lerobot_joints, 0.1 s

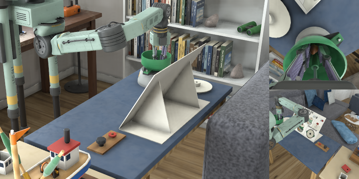R joints 11 105 -83 103 -73 93 -46, 584 329 110, 0 0 -100, -65 -76 0, 21. Torso joints 569. Base. Camera 1509 -1378 862, -48 77 -42, 85 53 1
{"j1.pos": 10.8, "j2.pos": 105.2, "j3.pos": -83.0, "j4.pos": 102.9, "j5.pos": -73.4, "j6.pos": 93.4, "j7.pos": -46.1, "grip.pos": 17, "t1.pos": 568.6, "forward.pos": 0.0, "left.pos": 0.0, "turn_left.pos": 0.0}

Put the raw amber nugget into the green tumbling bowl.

{"j1.pos": 10.9, "j2.pos": 105.2, "j3.pos": -82.9, "j4.pos": 103.1, "j5.pos": -73.4, "j6.pos": 93.4, "j7.pos": -46.0, "grip.pos": 30, "t1.pos": 568.6, "forward.pos": -0.1, "left.pos": 0.0, "turn_left.pos": 0.0}
